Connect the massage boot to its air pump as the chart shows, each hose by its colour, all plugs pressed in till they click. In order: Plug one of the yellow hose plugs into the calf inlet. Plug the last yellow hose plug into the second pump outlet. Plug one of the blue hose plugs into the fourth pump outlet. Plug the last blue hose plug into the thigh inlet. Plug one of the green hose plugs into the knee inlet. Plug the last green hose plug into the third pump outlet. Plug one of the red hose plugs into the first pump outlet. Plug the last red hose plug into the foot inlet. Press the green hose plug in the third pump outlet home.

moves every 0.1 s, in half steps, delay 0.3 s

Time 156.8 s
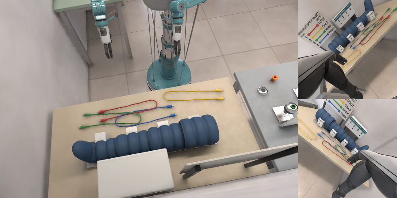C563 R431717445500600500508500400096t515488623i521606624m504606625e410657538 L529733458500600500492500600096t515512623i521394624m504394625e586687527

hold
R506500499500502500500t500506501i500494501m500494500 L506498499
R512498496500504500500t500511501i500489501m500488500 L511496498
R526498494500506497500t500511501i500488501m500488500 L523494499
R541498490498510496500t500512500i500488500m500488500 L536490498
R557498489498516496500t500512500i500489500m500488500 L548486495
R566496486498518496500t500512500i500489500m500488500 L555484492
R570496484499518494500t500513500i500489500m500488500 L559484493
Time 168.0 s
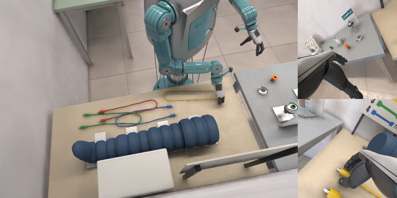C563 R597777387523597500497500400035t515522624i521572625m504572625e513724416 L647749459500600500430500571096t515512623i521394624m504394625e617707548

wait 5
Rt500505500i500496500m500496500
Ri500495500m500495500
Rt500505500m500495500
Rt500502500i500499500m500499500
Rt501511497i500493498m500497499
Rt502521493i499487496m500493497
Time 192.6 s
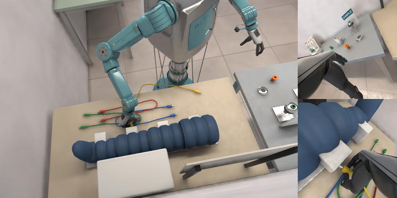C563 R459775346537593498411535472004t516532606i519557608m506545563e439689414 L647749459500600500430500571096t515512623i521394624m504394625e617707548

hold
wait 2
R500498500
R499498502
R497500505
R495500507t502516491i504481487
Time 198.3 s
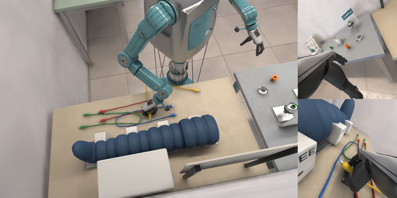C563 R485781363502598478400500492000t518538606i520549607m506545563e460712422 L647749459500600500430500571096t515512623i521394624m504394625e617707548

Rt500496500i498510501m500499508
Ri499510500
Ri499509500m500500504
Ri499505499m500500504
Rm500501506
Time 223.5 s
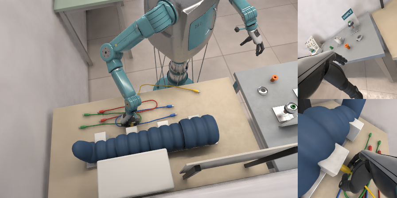C563 R460775344535592483406534490015t518526606i517568608m507544566e442693417 L647749459500600500430500571096t515512623i521394624m504394625e617707548

Ri500499500
Rm500500501
R500498500
R500492503
R502486504
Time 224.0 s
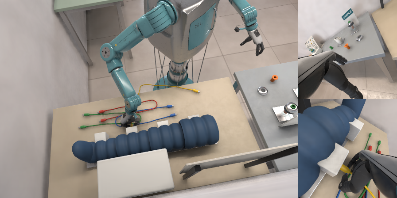C563 R460775344535592483406534490016t517525606i517569608m506543574e442693417 L647749459500600500430500571096t515512623i521394624m504394625e617707548

R505472511500498500500
R510458517499496502500
R518456523498492503500
R529460525497488505500e486480517
R542470530498482506500
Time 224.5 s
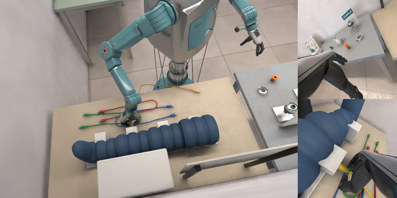C563 R461770346535592483406533489016t517525606i517568608m506544574e440692419 L647749459500600500430500571096t515512623i521394624m504394625e617707548

R554478531497478508500
R562486534496476509500
R566492535496474509500e502502497
R568492536494474508500
R568494536494474508500
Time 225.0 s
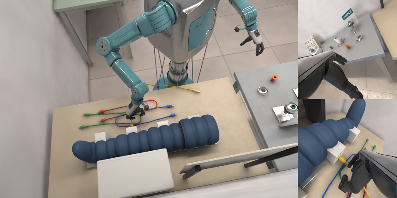C563 R471761354531594486407527474016t517525606i517568608m506544574e438688423 L647749459500600500430500571096t515512623i521394624m504394625e617707548

R569496537496474509500e510518485
R571498538496474509500
R569500537495474507500
R569502537497476505500e522530486
R571502538498478503500
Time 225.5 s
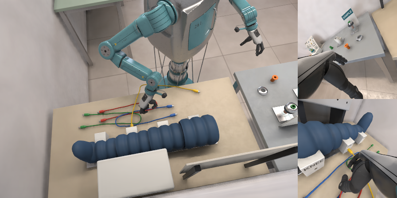C563 R489760363526596488414517451016t517525606i517568608m506544574e440691421 L647749459500600500430500571096t515512623i521394624m504394625e617707548

R571502538498478503500
R570504540498478503500
R569506541496480502500e537538499
R568506539496480502500
R567508537496480502500
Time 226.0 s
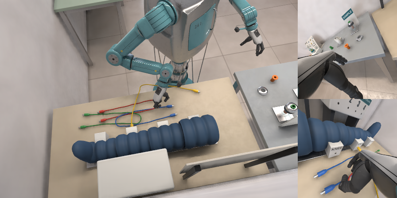C563 R508760373523597490426511433016t517525606i517568608m506544574e447700419 L647749459500600500430500571096t515512623i521394624m504394625e617707548

R568506539497480500500
R568504539499480502500e547534504
R568504539498480503500
R568504539496480502500
R569504541496480502500
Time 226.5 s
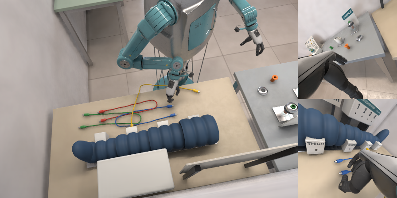C563 R527762384523597490440507421016t517525606i517568608m506544574e458710420 L647749459500600500430500571096t515512623i521394624m504394625e617707548

R569506541496480502500e553526508
R566510542499482502500
R561516538499484502500
R553524535497486500500
R547532531497488500500
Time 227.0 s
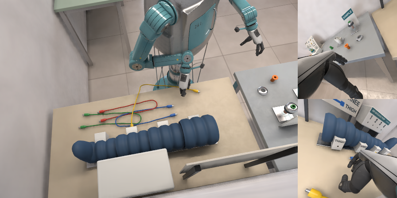C563 R545763394522597491455502411016t517525606i517568608m506544574e472719422 L647749459500600500430500571096t515512623i521394624m504394625e617707548

R537540521500492500500e530510502
R528542515
R519532508500498500500
R511520505500498500500
R505510503
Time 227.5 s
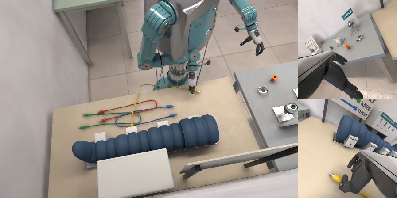C563 R557770401521597492464500407016t517525606i517568608m506544574e483723425 L647749459500600500430500571096t515512623i521394624m504394625e617707548

hold
hold
hold
R498504499
R498506499
R500512500
